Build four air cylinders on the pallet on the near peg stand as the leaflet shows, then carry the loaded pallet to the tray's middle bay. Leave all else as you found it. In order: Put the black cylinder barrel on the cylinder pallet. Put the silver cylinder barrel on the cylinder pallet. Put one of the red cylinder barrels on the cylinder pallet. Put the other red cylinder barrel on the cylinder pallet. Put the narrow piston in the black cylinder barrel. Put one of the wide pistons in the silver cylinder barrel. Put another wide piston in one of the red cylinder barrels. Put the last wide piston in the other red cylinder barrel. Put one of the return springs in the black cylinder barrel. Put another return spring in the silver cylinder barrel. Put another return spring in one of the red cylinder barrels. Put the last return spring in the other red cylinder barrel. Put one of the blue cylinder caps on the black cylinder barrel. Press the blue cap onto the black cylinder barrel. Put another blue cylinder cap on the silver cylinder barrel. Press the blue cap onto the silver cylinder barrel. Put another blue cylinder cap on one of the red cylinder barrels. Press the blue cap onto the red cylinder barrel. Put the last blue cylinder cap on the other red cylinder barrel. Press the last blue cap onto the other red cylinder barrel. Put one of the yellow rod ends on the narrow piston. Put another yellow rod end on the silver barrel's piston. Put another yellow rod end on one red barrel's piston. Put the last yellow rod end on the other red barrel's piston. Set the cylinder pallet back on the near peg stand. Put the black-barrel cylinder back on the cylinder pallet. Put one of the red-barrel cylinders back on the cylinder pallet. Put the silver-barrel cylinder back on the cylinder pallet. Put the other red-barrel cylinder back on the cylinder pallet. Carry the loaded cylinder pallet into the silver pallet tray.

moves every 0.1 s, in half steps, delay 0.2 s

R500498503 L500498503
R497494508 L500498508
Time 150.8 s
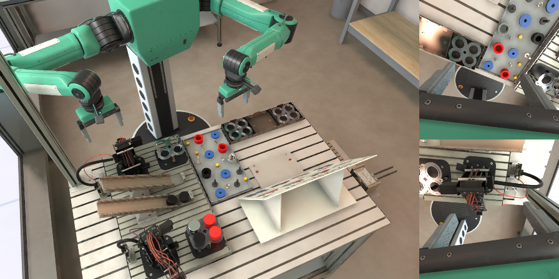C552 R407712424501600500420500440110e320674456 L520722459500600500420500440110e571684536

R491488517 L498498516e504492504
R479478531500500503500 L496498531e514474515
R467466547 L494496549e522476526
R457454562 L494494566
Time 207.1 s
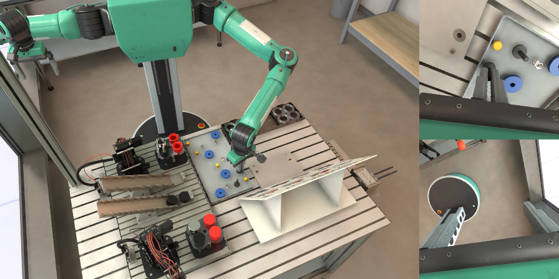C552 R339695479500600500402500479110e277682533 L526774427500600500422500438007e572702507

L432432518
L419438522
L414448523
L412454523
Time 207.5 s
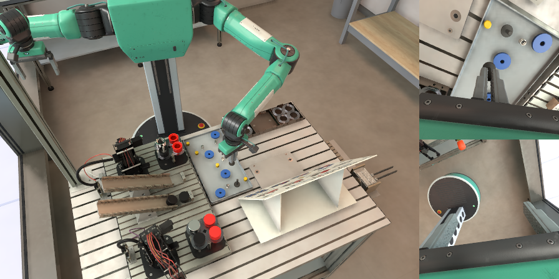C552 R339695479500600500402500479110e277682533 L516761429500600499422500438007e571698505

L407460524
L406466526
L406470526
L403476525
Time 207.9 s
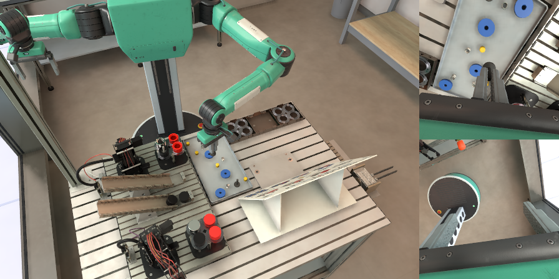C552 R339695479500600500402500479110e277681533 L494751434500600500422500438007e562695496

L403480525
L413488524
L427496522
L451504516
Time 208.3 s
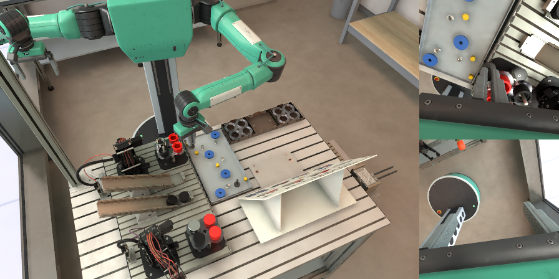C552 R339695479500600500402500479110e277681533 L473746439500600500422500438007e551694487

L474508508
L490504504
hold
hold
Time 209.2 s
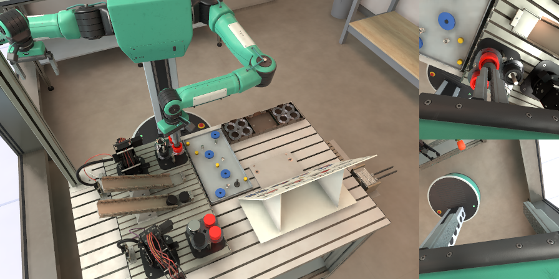C552 R339695479500600500402500479110e277681533 L464747441500600500422500438007e546696485

L503510503
L503510503
L501510501
L501510501
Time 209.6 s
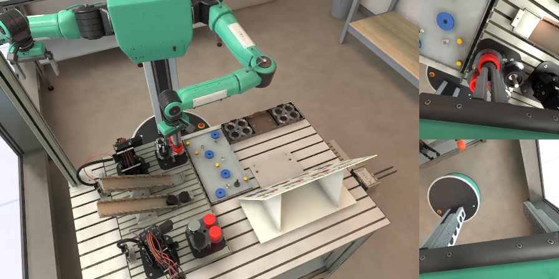C552 R339695479500600500402500479110e277681533 L464750441500600500422500438007e546697485

L501510501
L503508503
L503508503
L501508501
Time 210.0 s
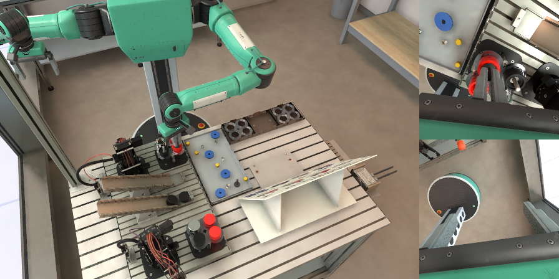C552 R339695479500600500402500479110e277681533 L464752441500600500422500438007e546698485

L501506501
hold
hold
L500502503500500500510
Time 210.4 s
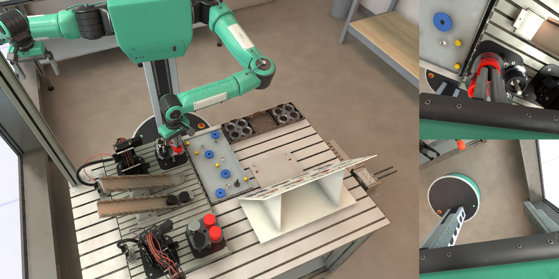C552 R339695479500600500402500479110e277681533 L464753441500600500422500438007e546698485

L500502503500500500508
hold
L503498503
L503494503
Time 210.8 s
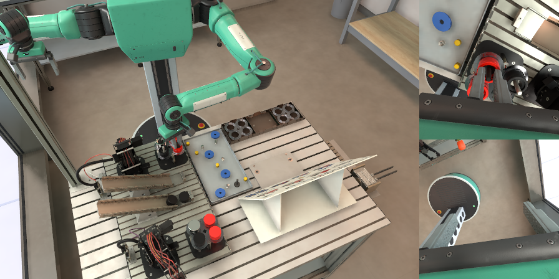C552 R339695479500600500402500479110e277681533 L464754441500600500422500438015e546699485

L503484503
L503472500
L507460499
L517456495
L537466484
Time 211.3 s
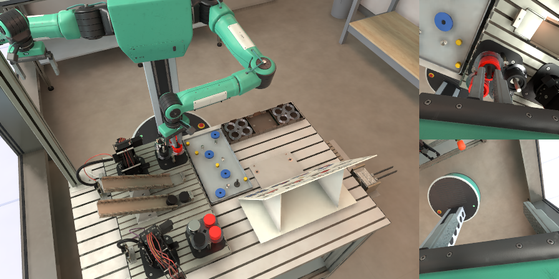C552 R339695479500600500402500479110e277681533 L464750441500600500422500438015e547696485

L560484473
L579500464
L588512459500502500503
L592522457
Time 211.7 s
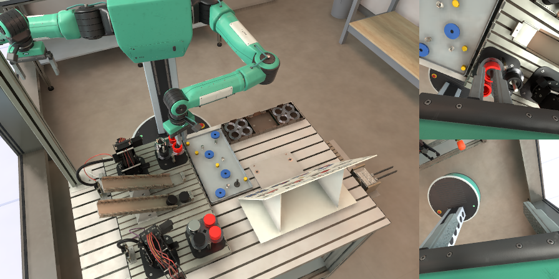C552 R339695479500600500402500479110e277681533 L473745436500600500422500438015e553693488

L590526459
L589530460
L586534460
L586538460
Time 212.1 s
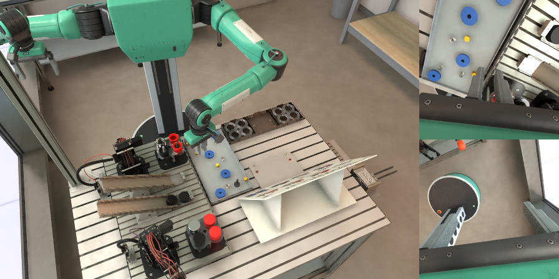C552 R339695479500600500402500479110e277681533 L493750427500600500421500438018e559695493

L583542460500500500503
L582546461
L576548467
L563550474
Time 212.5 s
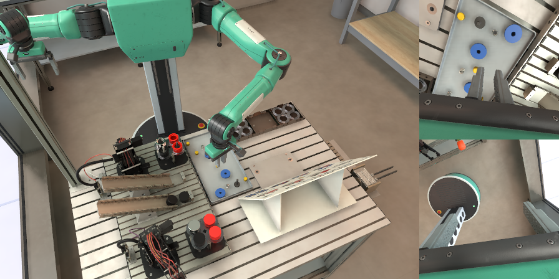C552 R339695479500600500402500479110e277682533 L511759418500600501421500438021e562698496

L546546479
L526532489
L511520498
L504508502
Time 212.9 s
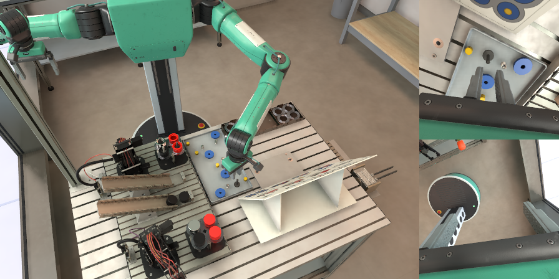C552 R339695479500600500402500479110e277682534 L523769412500600501421500438021e561701496

hold
hold
L501504501
L501512501
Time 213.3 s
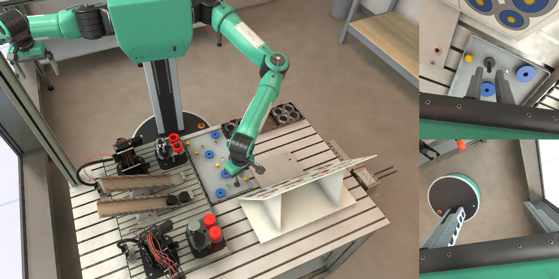C552 R339695479500600500402500479110e277682534 L524771412500600500421500438021e561702496

L500522503
L500526503
L500520503
L500512503
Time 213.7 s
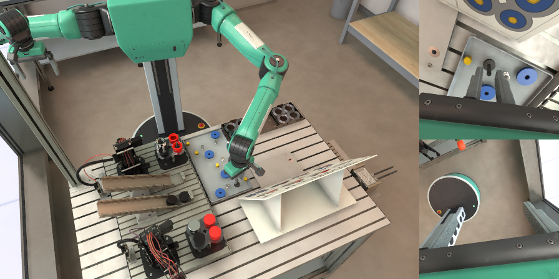C552 R339695479500600500402500479110e277682534 L524775411500600500421500438021e560704496

L501506501
hold
hold
L501498501499500501479
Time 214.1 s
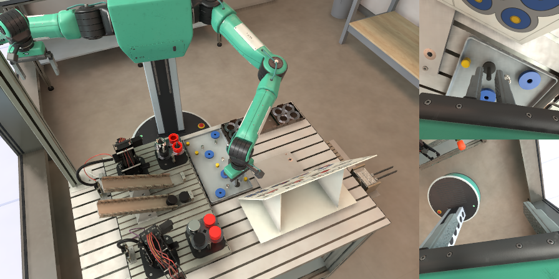C552 R339695479500600500402500479110e277682534 L524777411500600500421500438021e559705496

hold
hold
hold
hold
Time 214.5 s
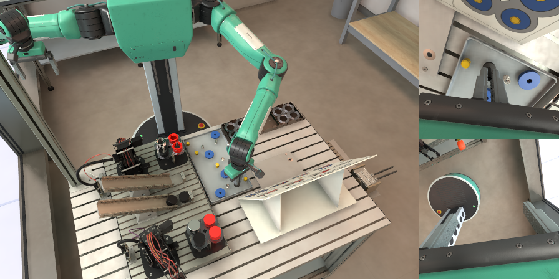C552 R339695479500600500402500479110e277682534 L524777411500600500421500438007e560705496

hold
L501488504
L497476506
L488454511
L477440519
L460432530
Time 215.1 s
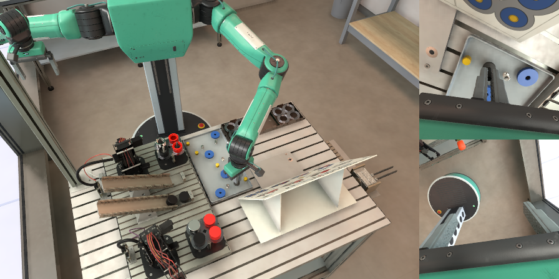C552 R339695479500600500402500479110e277682534 L522772412500600500421499438007e561703497

L441432539
L431438546
L426448550
L423458553
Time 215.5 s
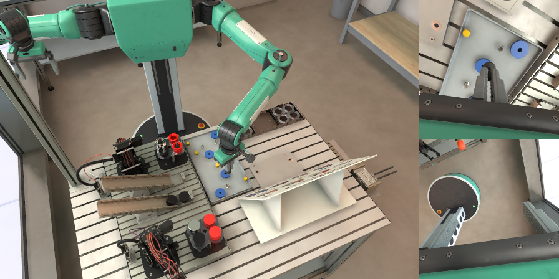C552 R339695479500600500402500479110e277682534 L511758420500600499421499438007e563697497

L419462554500500500500
L418466556
L416472557
L418478556
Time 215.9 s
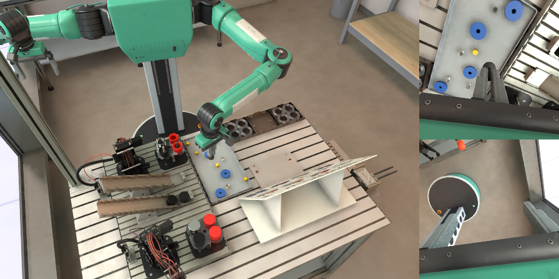C552 R339695479500600500402500479110e277681533 L493750431500600499421499438007e561695495

L416480557
L415484558
L416488557
L425494552
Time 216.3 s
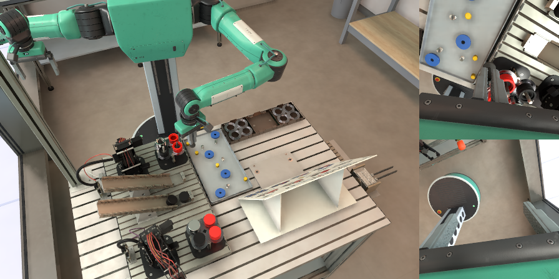C552 R339695479500600500402500479110e277681533 L474746442500600499421499438007e555695490

L436500543
L458506531
L478510518
L491506508
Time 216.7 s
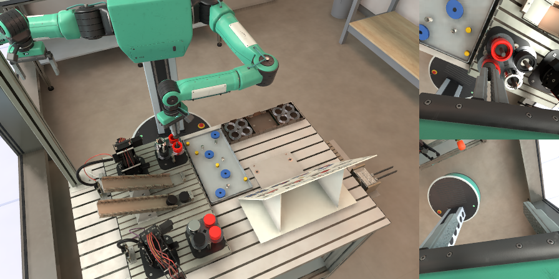C552 R339695479500600500402500479110e277681533 L460746451500600499421500438007e547696486

L498502504
hold
hold
hold
L503500500
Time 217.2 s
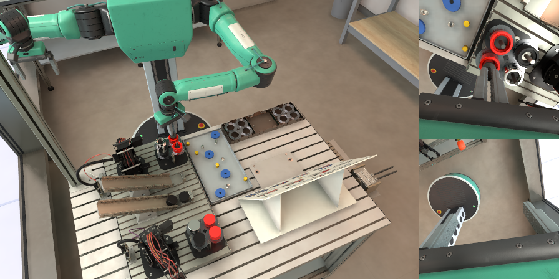C552 R339695479500600500402500479110e277681533 L459747452500600500421499438007e547697485

L501502499
L501506501
L500508503
L501510501
L501510501
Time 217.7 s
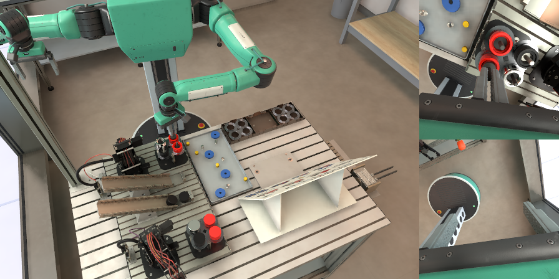C552 R339695479500600500402500479110e277681533 L459749452500600500421500438007e547698485

L503510503
L503510503
L500510503
L500510503
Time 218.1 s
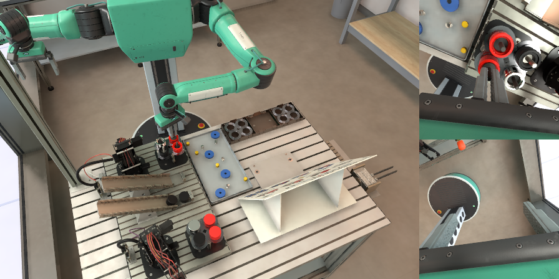C552 R339695479500600500402500479110e277681533 L459751452500600500421499438007e547699486

L501510501
L503506503
L503502503
hold
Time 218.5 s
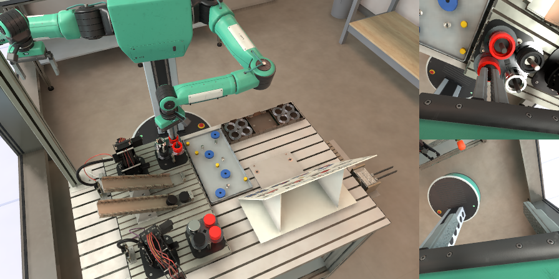C552 R339695479500600500402500479110e277681533 L459753452500600500421499438007e546700486

L501502501
hold
hold
L501498501
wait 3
L503498503500500500510
L503498503500500500508
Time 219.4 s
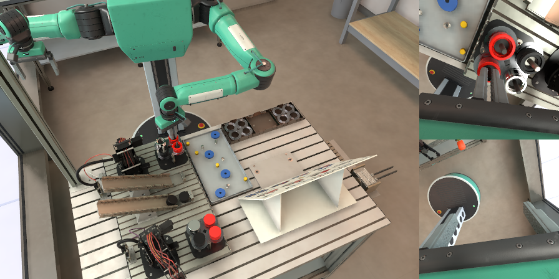C552 R339695479500600500402500479110e277681533 L459753452500600500421500438007e546700486

hold
hold
L500496503
L500490503
L503478503
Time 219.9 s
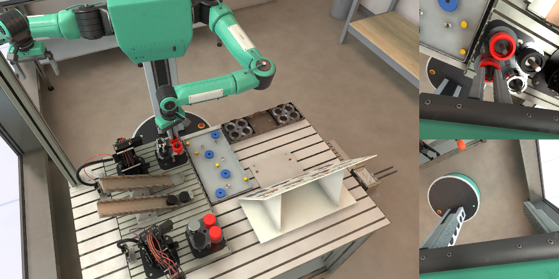C552 R339695479500600500402500479110e277681533 L459753452500600500421500438015e546700486

L506462503
L511456503
L524470508
L541494511500500500504
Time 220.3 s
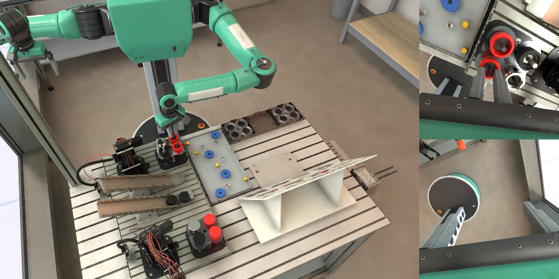C552 R339695479500600500402500479110e277681533 L460748452500600500421500438015e547696486

L558520514
L569542518500498500504
L572560518
L567568516500500500500
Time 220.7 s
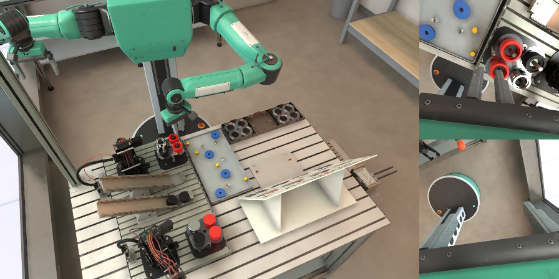C552 R339695479500600500402500479110e277681533 L469749454500600500421500438023e557698492

L562576516
L553578516
L542572513
L527560508500500500503
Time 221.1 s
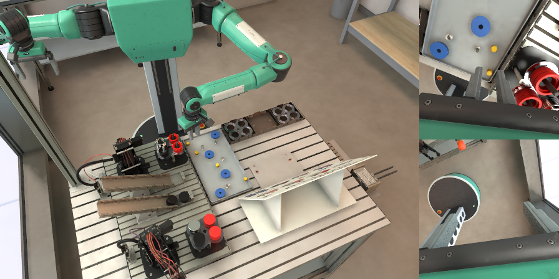C552 R339695479500600500402500479110e277681533 L483764457500600500422500438023e566704502

L514542506
L508526503
hold
hold
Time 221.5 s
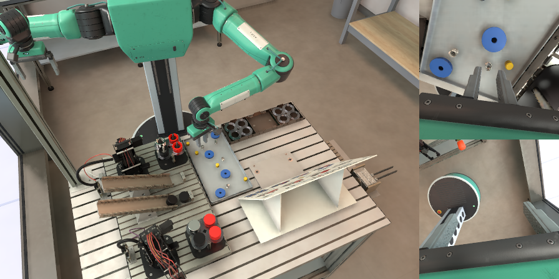C552 R339695479500600500402500479110e277681533 L488776459500600500422500438026e568709505

hold
hold
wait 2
L500506503
L498514504
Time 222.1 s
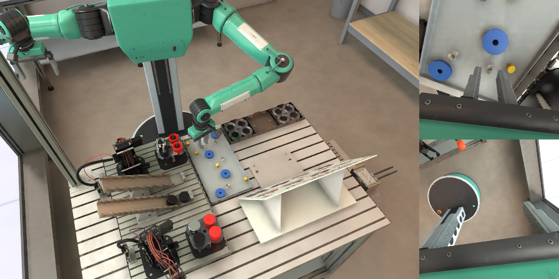C552 R339695479500600500402500479110e277681533 L488777458500600500422500438026e568709506

L500516503
L501512501
L503508503
L501504504
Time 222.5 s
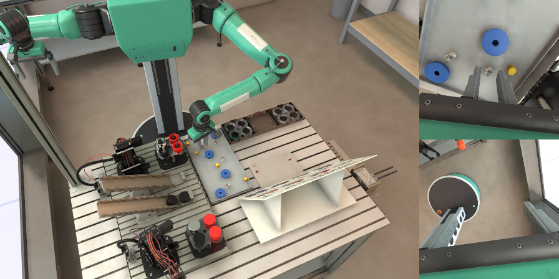C552 R339695479500600500402500479110e277681533 L488780458500600500422500438026e567710506

hold
hold
L501498501500500500484
hold
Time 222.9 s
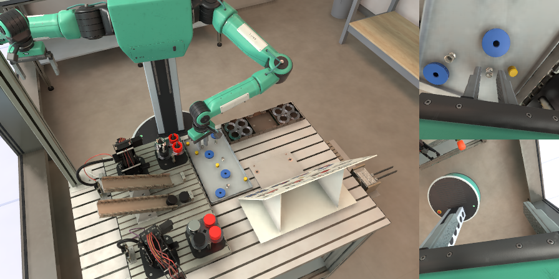C552 R339695479500600500402500479110e277681533 L488780459500600500422500438026e567710506

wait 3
L501498501500500500497
hold
hold
L500488503
L500474503
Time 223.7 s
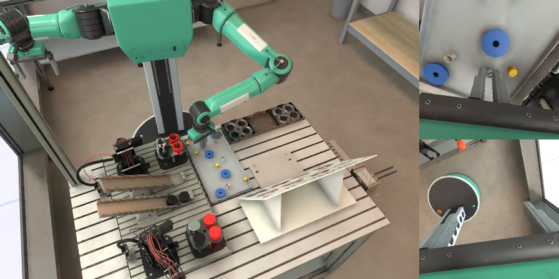C552 R339695479500600500402500479110e277681533 L488780459500600500422500438012e567710506

L497452500
L494430497
L482412490
L471406484
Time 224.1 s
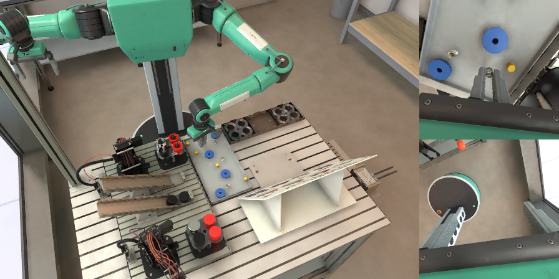C552 R339695479500600500402500479110e277681533 L487773458500600500422500438012e568706504

L457410475
L444420467
L433432461
L426444457
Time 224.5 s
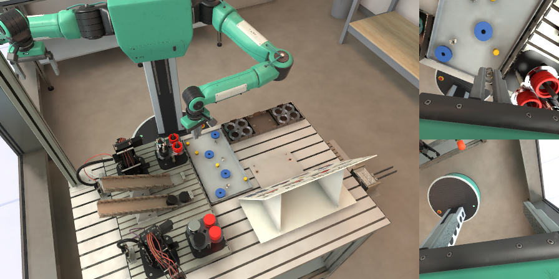C552 R339695479500600500402500479110e277681533 L480754454500600500422500438012e561698495

L419458452
L417472452
L422488455
L435502463
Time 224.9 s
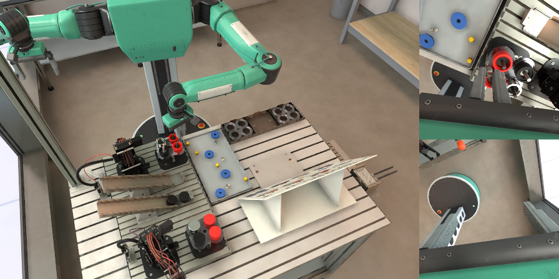C552 R339695479500600500402500479110e277681533 L463743443500600501422501438012e544694483

L458512476
L479514487
hold
L501502501
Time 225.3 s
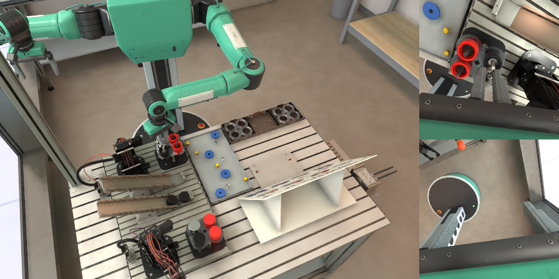C552 R339695479500600500402500479110e277681533 L451744436500600501422501438012e533694479

hold
hold
hold
L501500504
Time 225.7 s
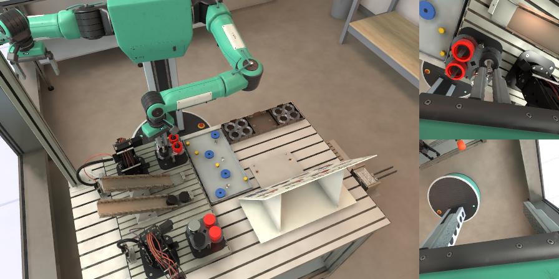C552 R339695479500600500402500479110e277681533 L450745435500600500422500438012e533694479

L500504506
L500508506
L500508503
L501508501
L501510501
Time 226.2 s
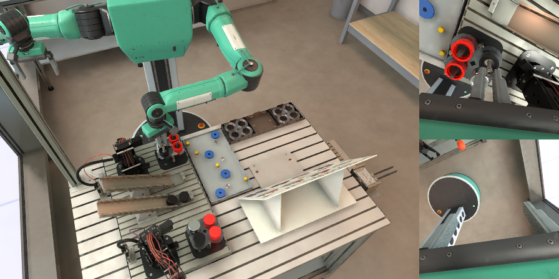C552 R339695479500600500402500479110e277681533 L450746436500600500422500438012e533695479

L503510503
L501510504
L500510503
L501510501
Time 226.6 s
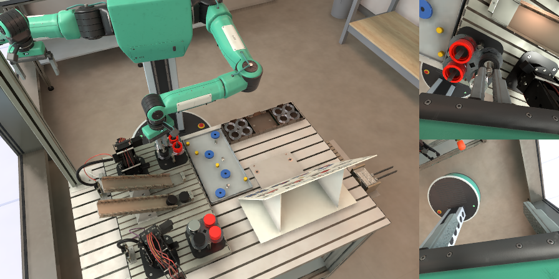C552 R339695479500600500402500479110e277681533 L450749436500600500422500438012e533696479

L501510501
L503510503
L503508503
L503508503
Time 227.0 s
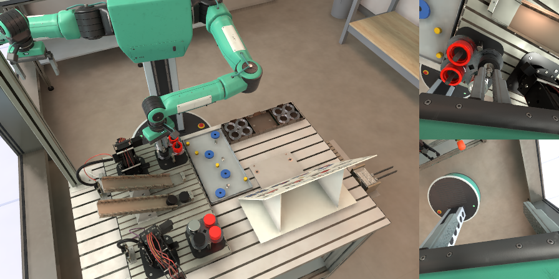C552 R339695479500600500402500479110e277681533 L450751436500600500422500438012e533698479

L500510503
L500508503
hold
L501500501
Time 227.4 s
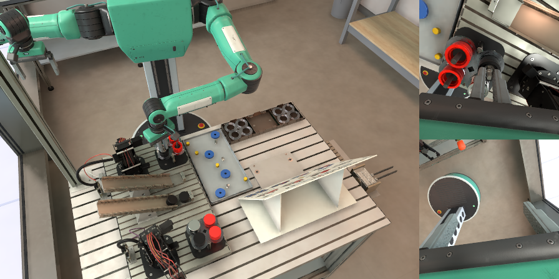C552 R339695479500600500402500479110e277681533 L450754436500600500422500438012e533699479

hold
hold
L503498503499500501506
hold
hold
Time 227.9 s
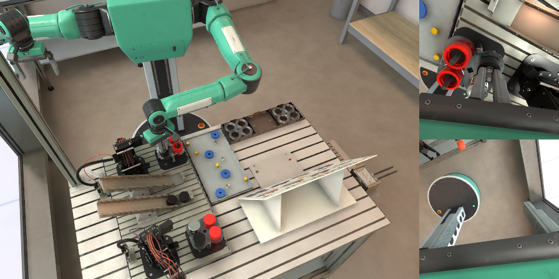C552 R339695479500600500402500479110e277681533 L450754436500600500422500438012e533699479

L501490501
L501478501
L510462507
L522450515500502500500
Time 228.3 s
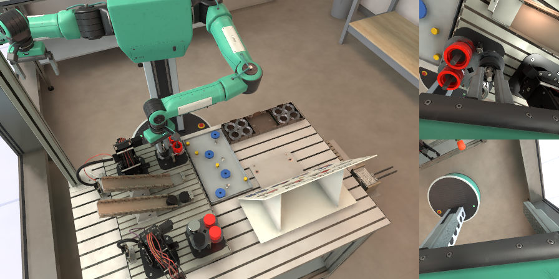C552 R339695479500600500402500479110e277681533 L450753436500600500422499438018e533698479

L544456527
L567474536500502500503
L585500546500504500500
L590518552501504499503
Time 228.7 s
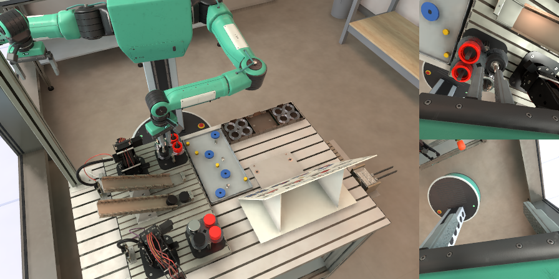C552 R339695479500600500402500479110e277681533 L457745440500600499421499439018e543694483

L590534552501502499500
L588542549500502500500
L586550548500504500500
L585554546
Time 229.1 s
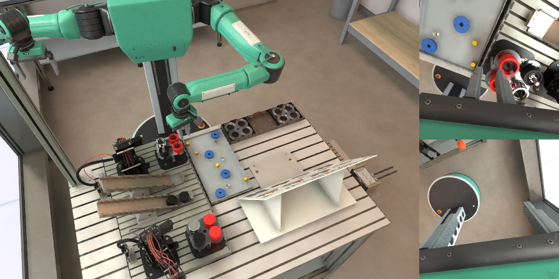C552 R339695479500600500402500479110e277681533 L476750450500600499420500440022e561697495

L581562545501502499500
L577566543501502499503
L567566539500502500500
L553566533500502500500
